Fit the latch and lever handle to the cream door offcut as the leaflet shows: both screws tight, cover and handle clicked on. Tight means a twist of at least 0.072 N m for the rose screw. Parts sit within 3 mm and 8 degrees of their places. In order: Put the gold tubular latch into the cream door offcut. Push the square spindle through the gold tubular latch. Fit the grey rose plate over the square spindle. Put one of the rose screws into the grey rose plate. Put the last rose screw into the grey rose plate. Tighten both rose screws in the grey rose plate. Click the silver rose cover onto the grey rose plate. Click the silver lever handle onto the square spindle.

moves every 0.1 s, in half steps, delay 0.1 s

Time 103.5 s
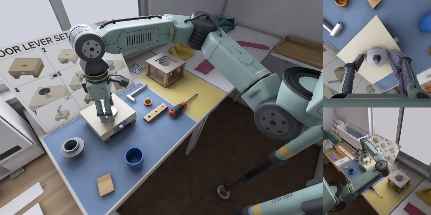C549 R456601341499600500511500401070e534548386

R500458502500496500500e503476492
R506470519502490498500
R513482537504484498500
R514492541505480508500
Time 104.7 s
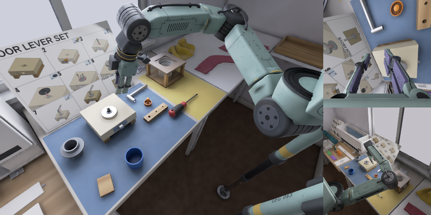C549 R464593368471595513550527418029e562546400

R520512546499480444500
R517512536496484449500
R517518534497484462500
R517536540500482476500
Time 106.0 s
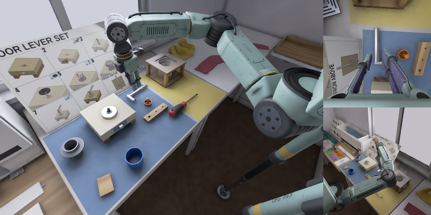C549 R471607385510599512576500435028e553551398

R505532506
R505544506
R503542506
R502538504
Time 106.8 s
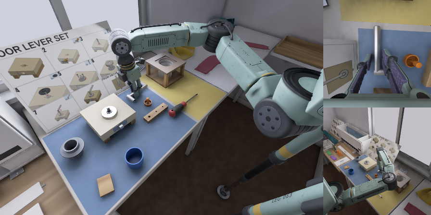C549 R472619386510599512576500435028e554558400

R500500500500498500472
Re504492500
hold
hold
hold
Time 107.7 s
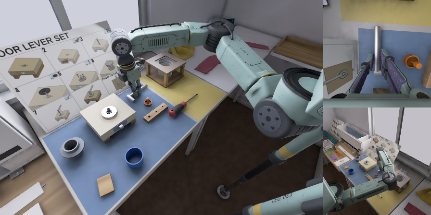C549 R472619386510599512576500435017e554558400

hold
hold
hold
R500476500
R500448498e501470494
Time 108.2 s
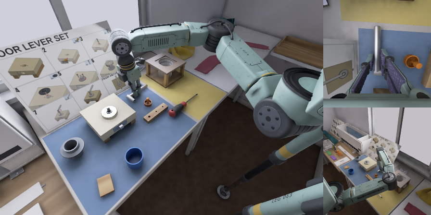C549 R472619386510599512576500435016e554558400

R499418492500496502500e501456490
R496400482500488502500e497450486
R491404465498476500500e489458483
R486420453498468502500e487468485
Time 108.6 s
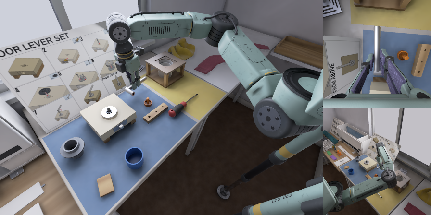C549 R472604384509599512579501438016e554550398

R484448448498464518500e512488501
R484468448499462536500e541502516
R481484440502458542500e548516522
R478492430505452539500e533520517
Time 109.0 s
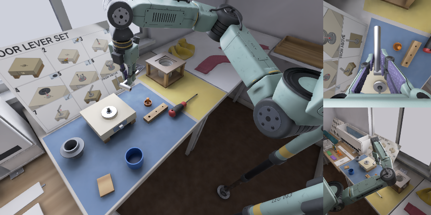C549 R468591372489599512592515464016e559547399

R473496413510442527500e503514506
R474498405517436516500e474504494
R473498397520434506500e451494482
R473500395522434498500e434488470
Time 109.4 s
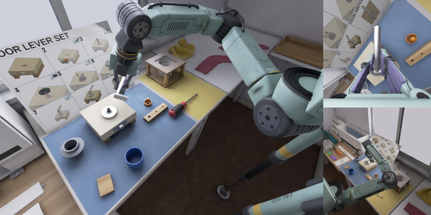C549 R463591354467594511594532507016e554548398

R474500403519438484500e417484457
R480502412517444469500e405480442
R484504426511454461500e407484436
R485508438509462463500e415490434
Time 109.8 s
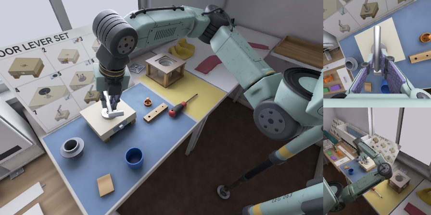C549 R458591334477597510585514550016e536544386

R485518442506462476500
R485530442505462492500
R491538463504474500500
R497538484
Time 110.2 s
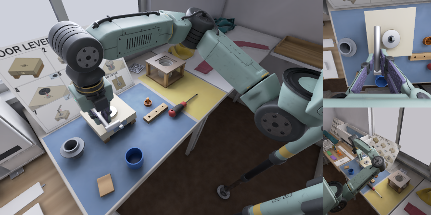C549 R455596322489599511570500572016e525547378

R500536496
R500528500e500510504
R500516502e502502502
hold
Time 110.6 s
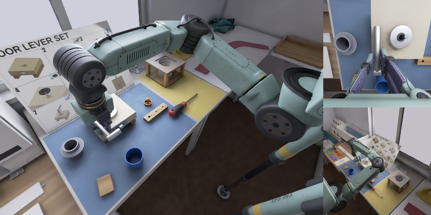C549 R455603321488599511569500573016e525549379

R500500500
hold
R500500500500498500524
hold
hold
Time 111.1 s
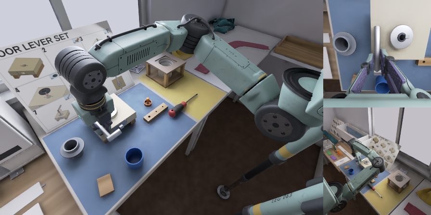C549 R455603321488599511568500573018e525549379

hold
hold
hold
hold
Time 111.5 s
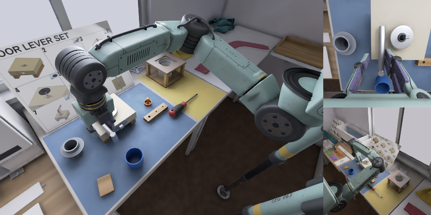C549 R455603321488599511568500573041e525549379

R502500502
R505500506
R507500509
R505500506
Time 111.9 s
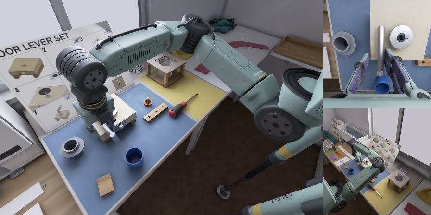C549 R455603322488599511568500573041e525549380

hold
hold
hold
R515500491509500509496
R528498482517500518500
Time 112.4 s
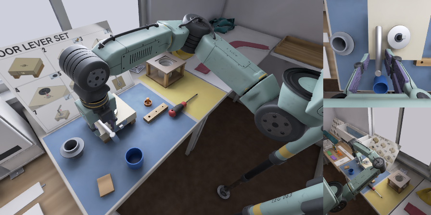C549 R456603323488599511568500573041e526550381

R532502477518500520500
R528508480513500515500
R523518484507500509500e500488496
R517520489
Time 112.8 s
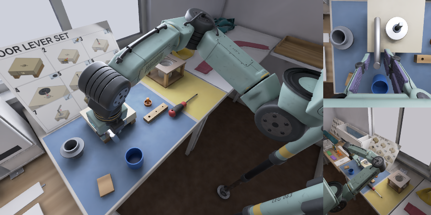C549 R462604318475594523568500574037e527545380

R508514495
hold
R500500500
R500498500500500500464
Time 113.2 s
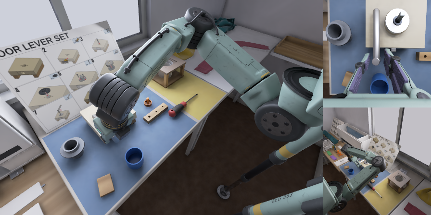C549 R464606317475594523568500573037e527545380

hold
R500500500
hold
hold
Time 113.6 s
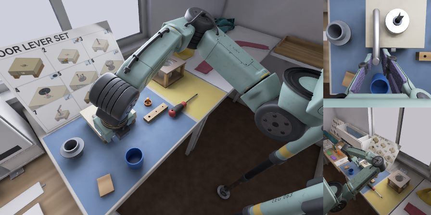C549 R464606317475594523568500573017e527545380

hold
hold
hold
hold
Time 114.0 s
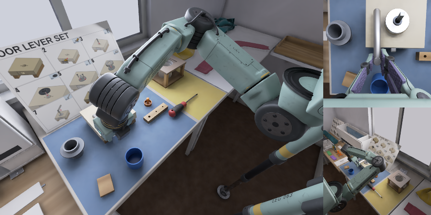C549 R464606317475594523568500573017e527545380

hold
R500482500
R500462502
R497442508
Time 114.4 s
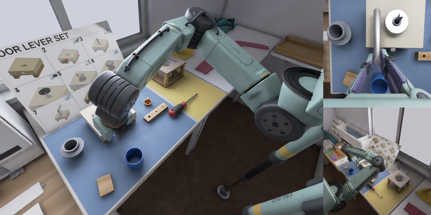C549 R464603317475594523568500573017e528544380

R492432519e518470500
R484440547e527476510
R476456570500502500500e532490521
R471472584e534500527
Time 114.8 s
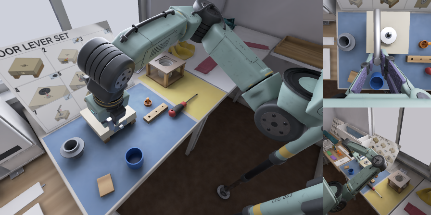C549 R461591326475594523568500573017e533540382

R471484580e528504523
R479490562
R486494541
R492496521
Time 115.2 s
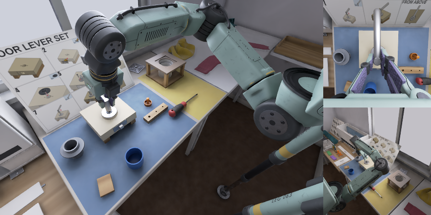C549 R456589339475594522569500573017e537541386

hold
hold
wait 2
R500504500502502500500
R500512500
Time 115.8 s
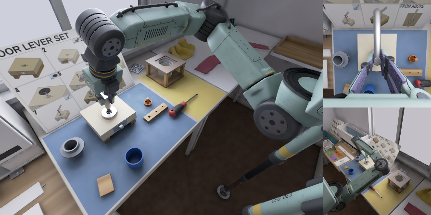C549 R456589341475594523569500573017e538541386

R500514498
R500510498
R500508500
hold
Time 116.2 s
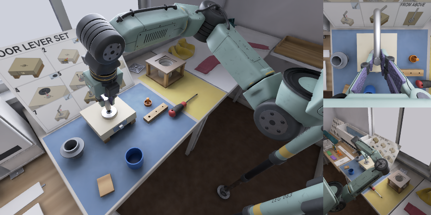C549 R456590341475594524569500572017e537542386

hold
hold
R498504500
R498502502
R498502500
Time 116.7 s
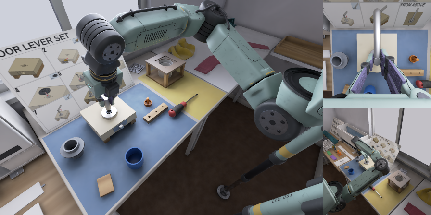C549 R455590341475594524569500572017e537542386

R498502498
R500502496
R502502496
R504502498
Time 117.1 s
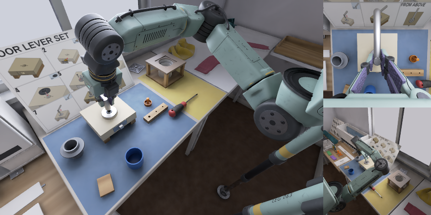C549 R455590340475594524569500572017e537542386

R504502500
R504502502
R502502504
R499502506
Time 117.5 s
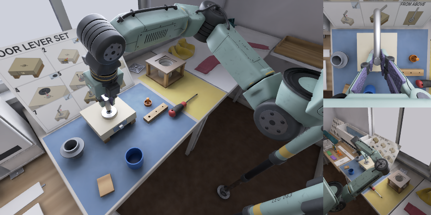C549 R456590340475594524569500572017e538542387

R497502506
R496502502
hold
R496502498
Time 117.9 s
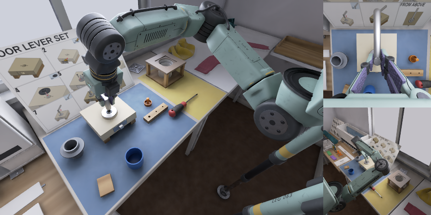C549 R455590341475594524569500572017e537542387

hold
R500504498
R502506500
R502508500
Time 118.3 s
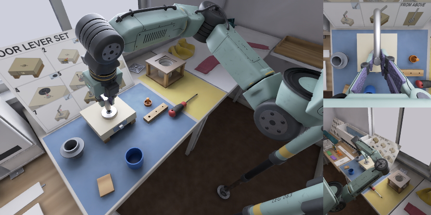C549 R455590341475594524569500572017e537542386

hold
hold
hold
R496504502
R494502503
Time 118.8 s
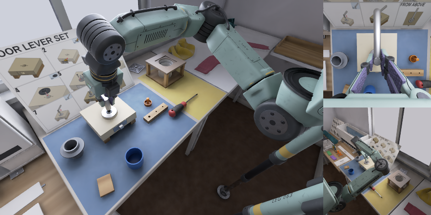C549 R455590341475594524569500572017e537542386

R496502500
R498502496
R501502494
R502502496
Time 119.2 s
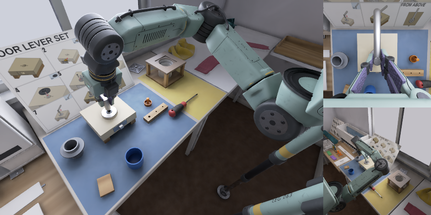C549 R455590340475594524569500572017e537542386

R506502499
R506502501
R504502502e508496505
R501502506e506496503
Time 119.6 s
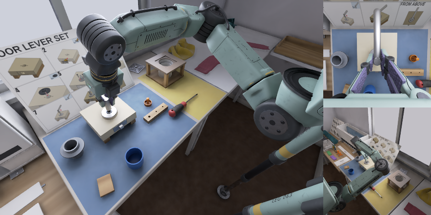C549 R456590340475594524569500572017e537542387

Re504498502
R497502506
R494502503
R494502501
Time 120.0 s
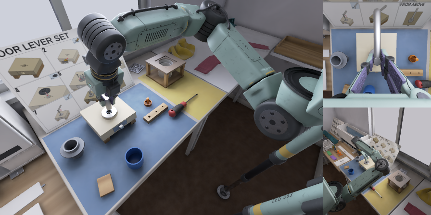C549 R456590341475594524569500572017e538542387

R494502497
R496502496
R500504496
R502506498
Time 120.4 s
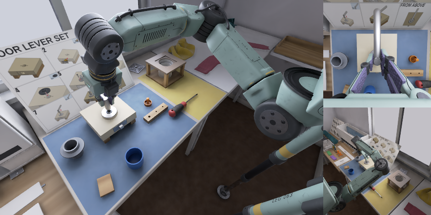C549 R455590341476594524569500572017e537542386

R502508500
hold
hold
R496504502
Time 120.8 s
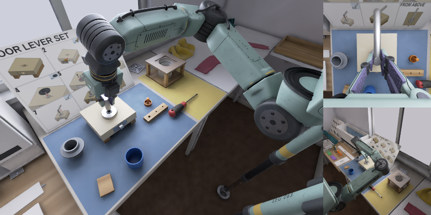C549 R455590341475594524569500572017e537542386

R494502503
R494502499
R497502494
R501502492
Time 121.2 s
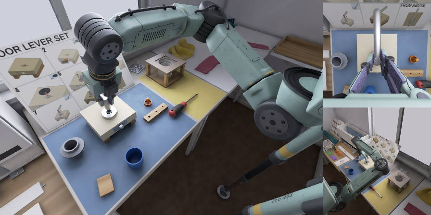C549 R455590340476594524569499572017e536542386

R505502494
R508502497
R508502501
R506502505
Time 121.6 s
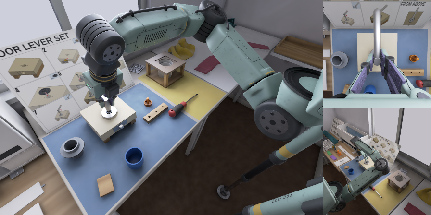C549 R456590340475594524569500572017e537542386

R503502508
R499502508
R495502508
R492502505
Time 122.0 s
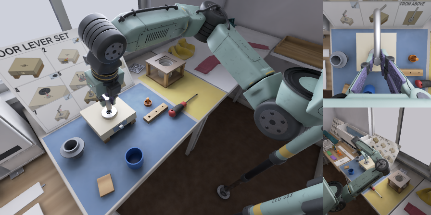C549 R456590341475594524569500572017e538542387

R492502501
R494502495
R495502494
R498504496500500502500
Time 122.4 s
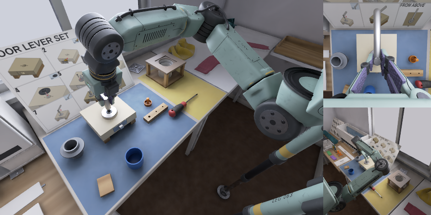C549 R455590341476594524569499572017e537542386

R504506498
R504508500e506498503
hold
hold
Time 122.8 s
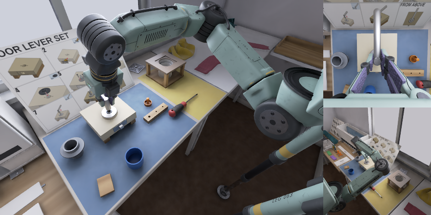C549 R456590341475594524569500572017e537542386

hold
R500500500
R498494502
R496496504
R494498503
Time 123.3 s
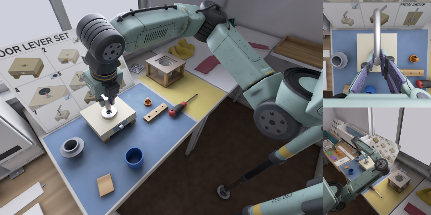C549 R455590341475594524569500572017e537542386

R496506504500502500500
R498508502
R500506500500500500500
hold
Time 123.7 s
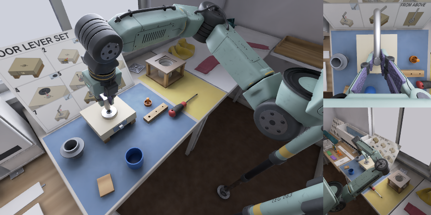C549 R455591341476594524570500572017e537543387

hold
hold
R500508500
R500516500
R500520500
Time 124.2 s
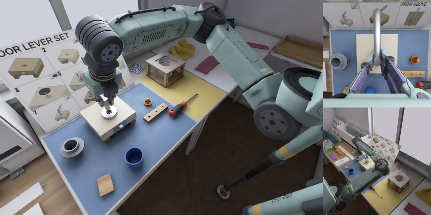C549 R455593341476594523570500572017e537544387

R500516498
R500512498
R500510500
R500510500
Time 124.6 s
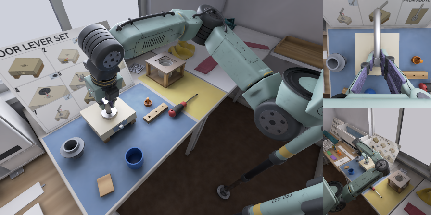C549 R454595341476594524570500572017e537545387

R500508500
R500502500
R500496498e502492498
hold
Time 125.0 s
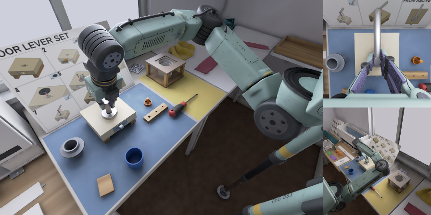C549 R454595341476594524569499572017e537544387

hold
hold
R500498500498500500527
R500500500
hold
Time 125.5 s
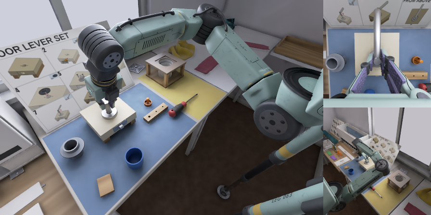C549 R454595341476594524569500572019e537544387

R502500498
R506482495
R511460491
R515446485
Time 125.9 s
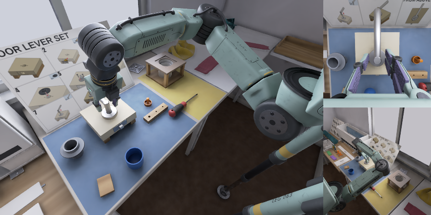C549 R455593341476594523569500572044e537543387

R520440480e507466489
R531436471e509460487
R537434463e509460485
R535446467
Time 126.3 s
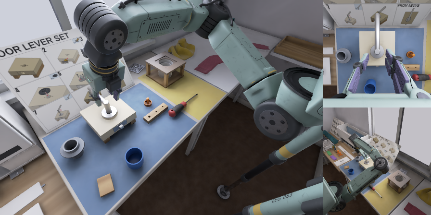C549 R461580335476594523569500572044e539535384

R524464478
R511482489
hold
R500500500
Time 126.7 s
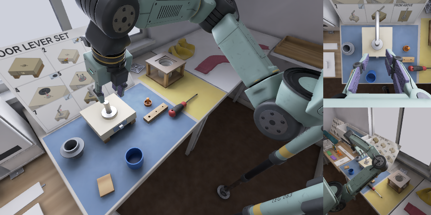C549 R465573331476594523569500572044e539533383

hold
hold
hold
hold
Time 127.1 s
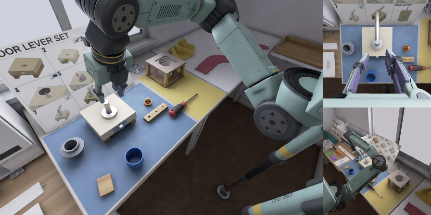C549 R465573331476594523569500572044e539533383

hold
hold
hold
hold
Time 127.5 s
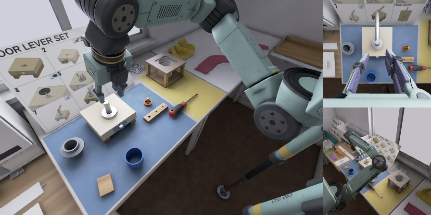C549 R465573331476594523569500572044e539533383

done
